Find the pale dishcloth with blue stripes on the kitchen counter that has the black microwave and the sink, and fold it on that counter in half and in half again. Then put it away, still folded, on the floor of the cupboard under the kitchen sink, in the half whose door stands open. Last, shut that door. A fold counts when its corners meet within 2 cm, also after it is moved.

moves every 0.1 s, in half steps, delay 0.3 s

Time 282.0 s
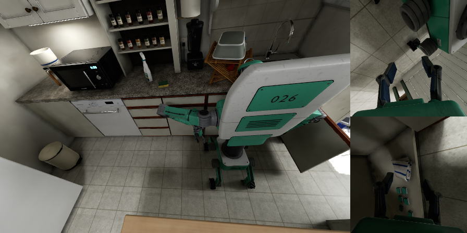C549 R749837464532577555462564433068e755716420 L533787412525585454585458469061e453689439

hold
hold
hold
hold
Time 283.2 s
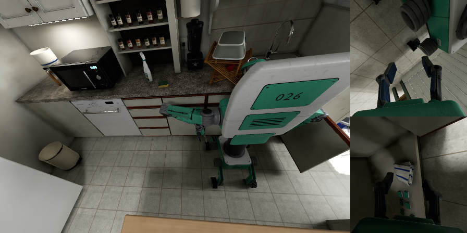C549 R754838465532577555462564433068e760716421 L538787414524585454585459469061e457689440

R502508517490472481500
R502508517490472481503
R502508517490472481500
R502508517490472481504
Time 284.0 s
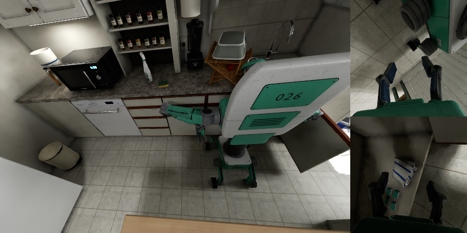C549 R754842472530576557503559419086e756719428 L538787414524585454585459469061e457689440

R502506517490472483500
R503506519490472481503
R500508516490472481500
R502508517490472481504e487510511
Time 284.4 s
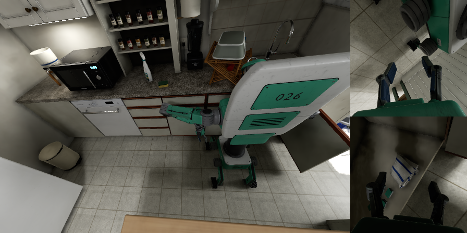C549 R755845475528576558527552419093e754721431 L538787414524585454585459469061e457689440

R502508517492474481500
R500508515492474481503
R500506516490472481500
R502506517490472481504
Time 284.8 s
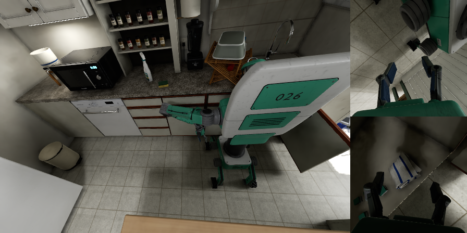C549 R755847480526577559550541424100e751722435 L538787414524585454585459469061e457689440

R502508517490472481500
R501508519490472481503
R502508517490472481500
R502508515490472483503
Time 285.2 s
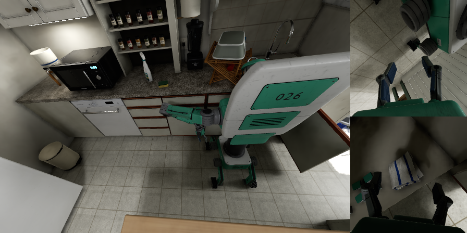C549 R756849483525577559570528434107e748724438 L538787414524585454585459469061e457689440

R502506517492472483500
R502506517492474481500
R501506513492478483500
R499504510495482488500
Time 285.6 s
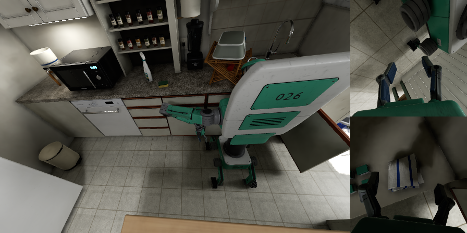C549 R756852487523578558585513449113e744726442 L538787414524585454585459469061e457689440

hold
R500498500
hold
hold
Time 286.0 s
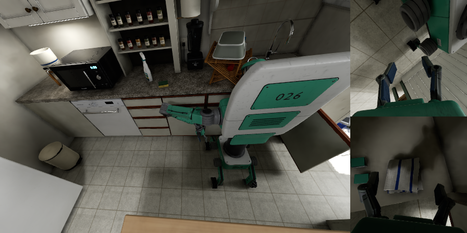C549 R756853490522579558593501464113e740727445 L538787414524585454585459469061e457689440

hold
R498504501498498499500
R497514503498494499500
R494524507500492500500
R494526507500490500500
R494526507
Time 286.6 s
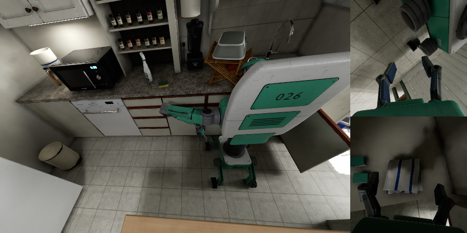C549 R756854490521579558594500465113e739728445 L538787414524585454585459469061e457689440

R498524506
R499522504501498498500
R499520502
R502514501
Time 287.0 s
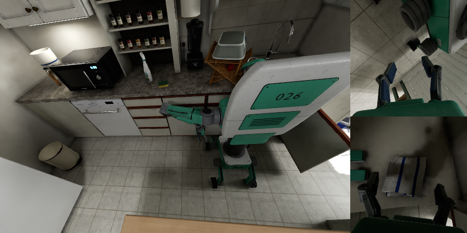C549 R755859491518579558596500471113e734735443 L538787414524585454585459469061e457689440

R500510500500502500494
hold
R496498499500500500489
R496494501
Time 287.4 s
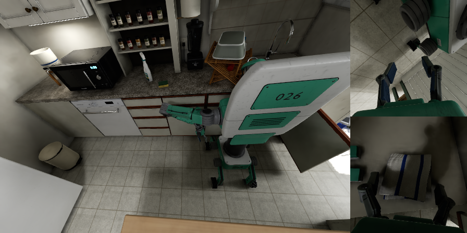C549 R755865492518579559596499472113e728742440 L538787414524585454585459469061e457689440

R496494501500500500495
R496494499
R496496499500500500495
R496496501
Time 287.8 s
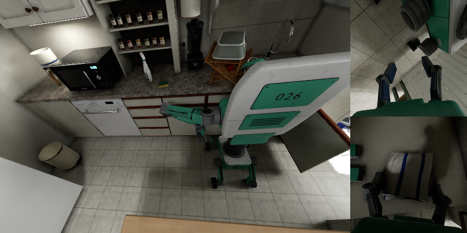C549 R755866492518579558596500471102e727743440 L538787414524585454585459469061e457689440

R494496500
hold
hold
R500496500
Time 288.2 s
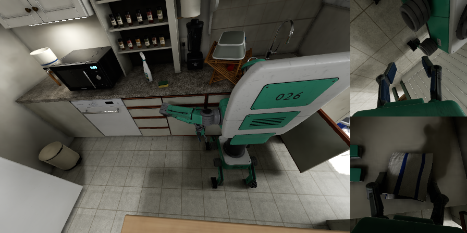C549 R754865492518579558596500471092e727742440 L538787414524585454585459469061e457689440

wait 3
R500496500502500501505
R498496501504500501510
R496498501
R493498502500500500514
R495498503
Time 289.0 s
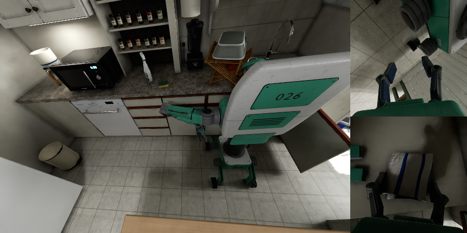C549 R753865493518579559596500471092e727742441 L538787414524585454585459469061e457689440

R495498503
R496498501
hold
hold
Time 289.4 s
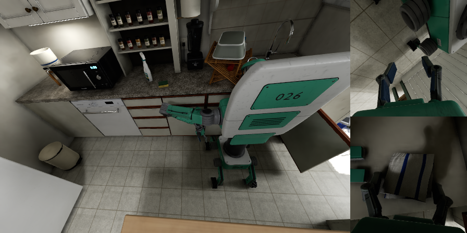C549 R752865493518579559596500471106e727742441 L538787414524585454585459469061e457689440

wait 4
R502496501
hold
hold
hold
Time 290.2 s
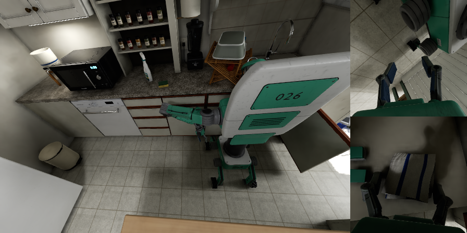C549 R752866493517579559596500471106e727742441 L538787414524585454585459469061e457689440

R500498500500500500505
R500500500500500500509
R502500499
R505498497
hold
R502498499
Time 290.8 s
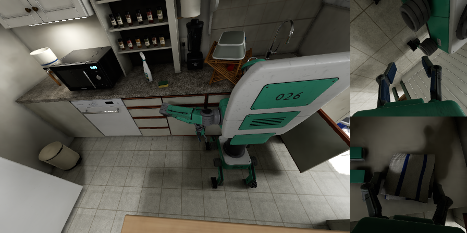C549 R752866493518579559596500471106e726743440 L538787414524585454585459469061e457689440

hold
R500496500
hold
hold
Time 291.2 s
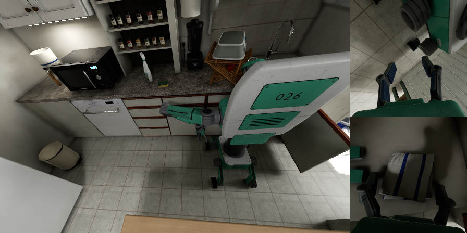C549 R753866493518579559596500471115e726743440 L538787414524585454585459469061e457689440

R501488498
R501478498
R501468496e542460513
R499462496
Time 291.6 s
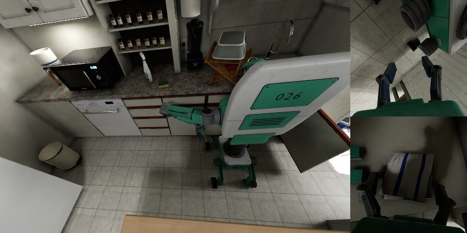C549 R753866493518579559596500471115e726743440 L538787414524585454585459469061e457689440

R503462495
R508468494
R519480490
R527490491
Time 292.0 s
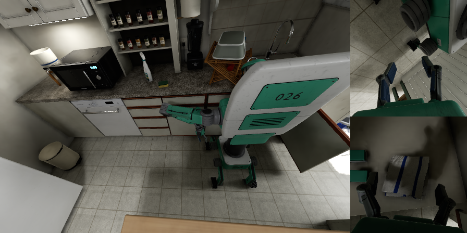C549 R753860492518579559596500471115e734735443 L538787414524585454585459469061e457689440

R527498491
R523502491
R514508493
R507510498
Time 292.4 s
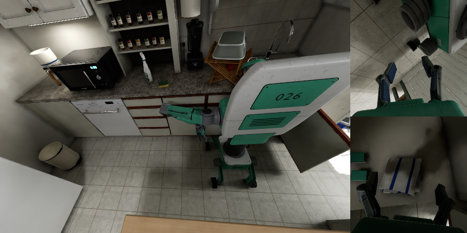C549 R757856491518579559596500471115e738731443 L538787414524585454585459469061e457689440

R504512499
R504510499
R508506502
R510502501
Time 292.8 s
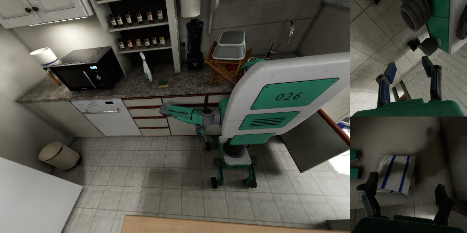C549 R760858490517579559596500471115e737734441 L538787414524585454585459469061e457689440

R510498503
R508498502
hold
hold
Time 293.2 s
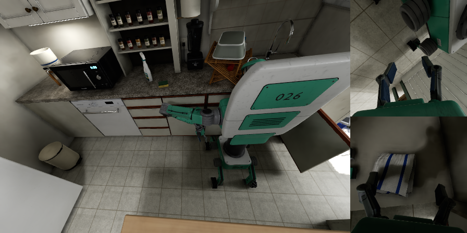C549 R762860490517579559596500471115e735737439 L538787414524585454585459469061e457689440

hold
R505500497
R509502496501500498500
R511502497
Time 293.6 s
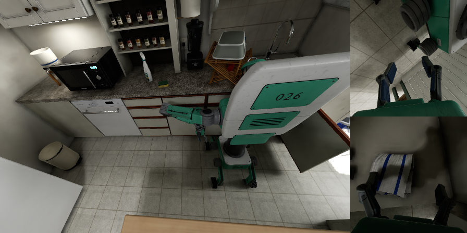C549 R763861490517579559596500471115e734738439 L538787414524585454585459469061e457689440

R513500499
R513500499
R513500499
R510498501
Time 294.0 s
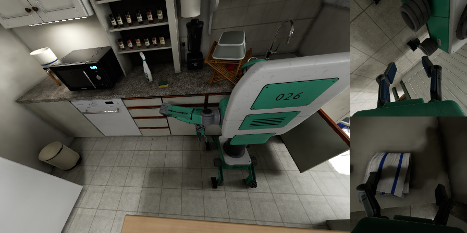C549 R765862490518579559596500471115e733739438 L538787414524585454585459469061e457689440

hold
hold
hold
R499490498
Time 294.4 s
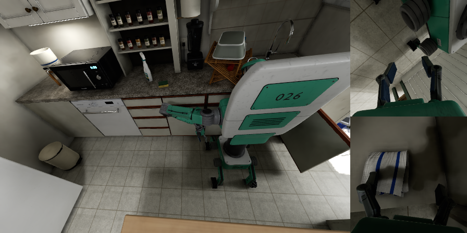C549 R767862490518579559596500471115e731742436 L538787414524585454585459469061e457689440

R499482498
R499474498
R493472494
R485476494
R474484495499500502500
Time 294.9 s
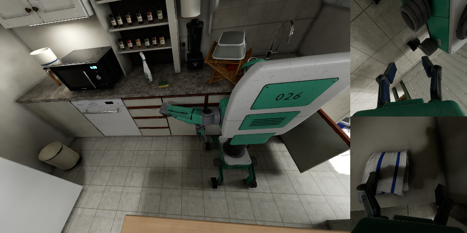C549 R767861489518579559596499471115e734739437 L538787414524585454585459469061e457689440

R466490495
R466494495
R464500497e499498502
R468504498
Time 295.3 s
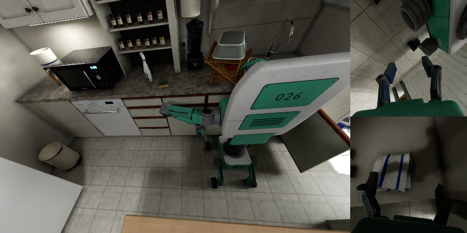C549 R764857488518579559596500471115e739732440 L538787414524585454585459469061e457689440

R480510497
R488514497
R496512499
R498510499
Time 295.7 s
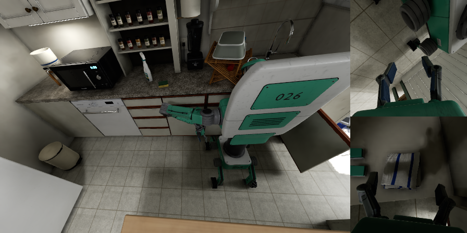C549 R757857488518579559596500471115e739731441 L538787414524585454585459469061e457689440

hold
hold
hold
R505498497
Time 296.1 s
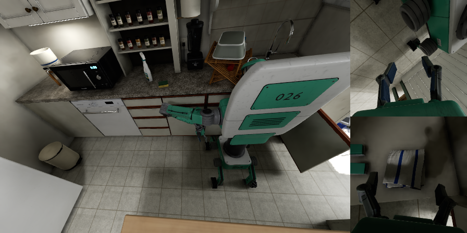C549 R755860487517579559596500471115e736735441 L538787414524585454585459469061e457689440

R511498497
R516498496
R518498494
R516498494
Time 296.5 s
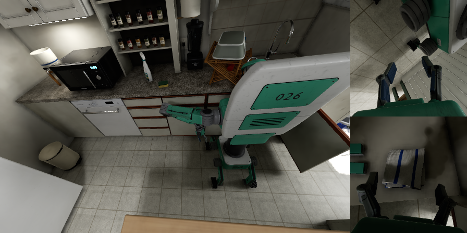C549 R756861487518579559596500471115e736735440 L538787414524585454585459469061e457689440

R516496496
R514496495
R514496493501500498500
R512498495
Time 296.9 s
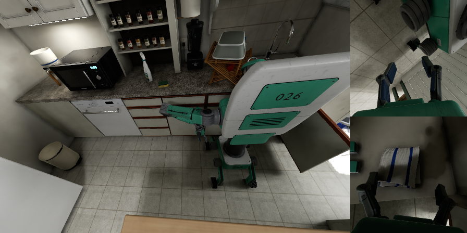C549 R759861486518579559596500471115e736736439 L538787414524585454585459469061e457689440

R509498496
hold
hold
hold
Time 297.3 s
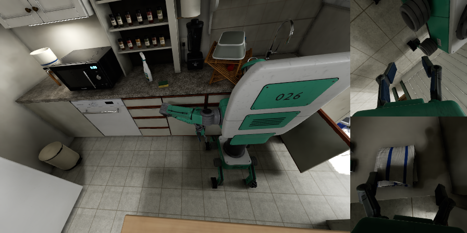C549 R762861485518579559596500471115e736736438 L538787414524585454585459469061e457689440

R494492500
R489488501
R488482497
R487476493499500502500
R488468491
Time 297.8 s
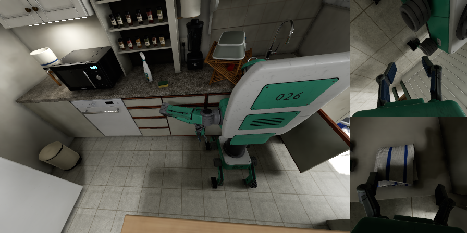C549 R762861485518579559596500471115e737736438 L538787414524585454585459469061e457689440

R490466489
R494478492
hold
R500496500
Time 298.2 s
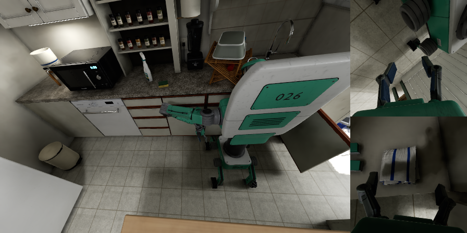C549 R760856484518579559596500471115e741730440 L538787414524585454585459469061e457689440

hold
R500496500502500501496
R495494495503506505500
R490490489502514509488
R488484484502522515500
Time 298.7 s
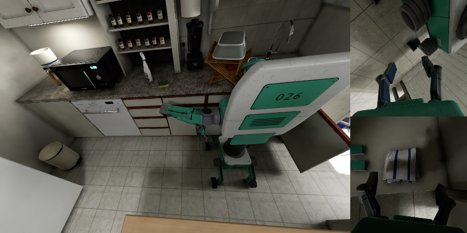C549 R759854483517579559596500471115e744727440 L538787414524585454585459469061e457689440

R482482481503528519486
R481482477505530522500
R479482478505530522492
R481482478503530521500e523484481
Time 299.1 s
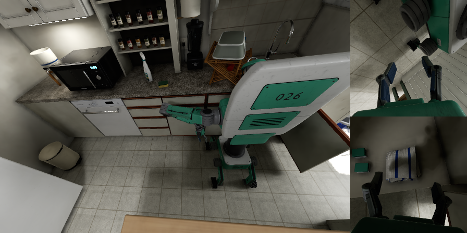C549 R757852481518579558592507463103e746725440 L538787414524585454585459469061e457689440

R481482478503530521492
R481482477505530522500
R481480478505530522493
R481480478505530522500
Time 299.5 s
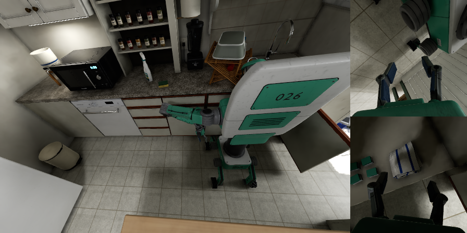C549 R753849477518581556579522443088e750721437 L538787414524585454585459469061e457689440

R481482478503530521492
R481482477503530521500
R481482478505530522493
R481482477505530522500
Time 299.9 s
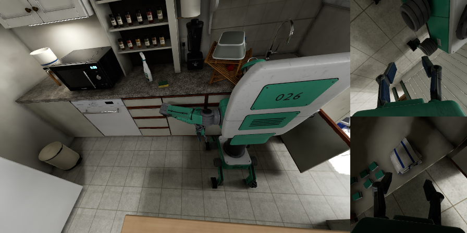C549 R749846472518582555560535428073e754718433 L538787414524585454585459469061e457690440

R481482478505530522492
R481482478503530521500
R481482478503530519493
R479482476505530520500
